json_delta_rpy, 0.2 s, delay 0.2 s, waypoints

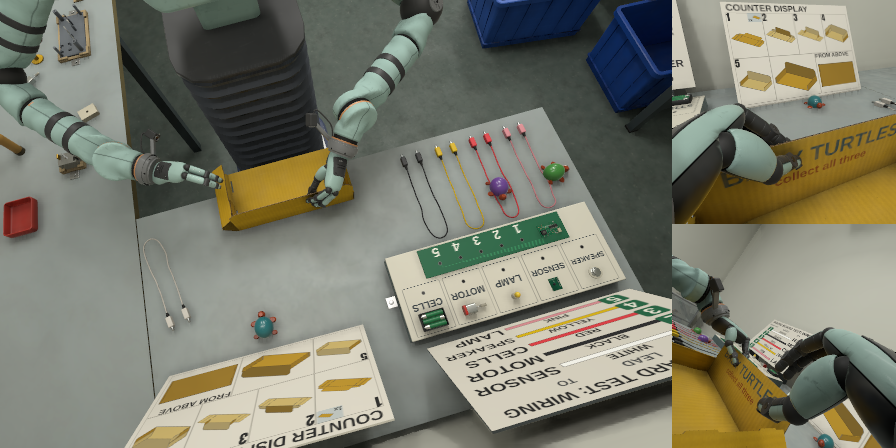R 392 -125 121, 24 71 -67, 52 49 70, 33, tips 13 17 104, 18 62 105, 4 62 105. L 469 65 76, 7 -71 -70, -99 0 -10, 0, tips 16 -37 103, 18 -44 105, 6 -44 104. Base. Camera 816 71 853, -33 4 -94, 27 96 -6

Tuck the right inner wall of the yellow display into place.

{"right": {"position": {"x": -32.8, "y": -42.7, "z": -20.0}, "rotation": {"roll": -3.7, "pitch": -12.7, "yaw": 11.2}, "thumb": {"thumb_x": 0.0, "thumb_y": 0.5, "thumb_z": 0.4}, "index": {"index_x": 0.0, "index_y": -0.2, "index_z": 0.0}, "middle": {"middle_x": 0.2, "middle_y": -0.6, "middle_z": 0.6}}, "left": {"position": {"x": -1.8, "y": 0.3, "z": -10.7}, "rotation": {"roll": 0.5, "pitch": 0.6, "yaw": 0.0}, "thumb": {"thumb_x": 3.2, "thumb_y": -34.8, "thumb_z": -24.6}, "index": {"index_x": -1.8, "index_y": 25.8, "index_z": -15.4}, "middle": {"middle_x": -2.6, "middle_y": 12.1, "middle_z": -6.6}}, "base": {"forward": 0.2, "left": -0.1, "turn_left": 0.0}}
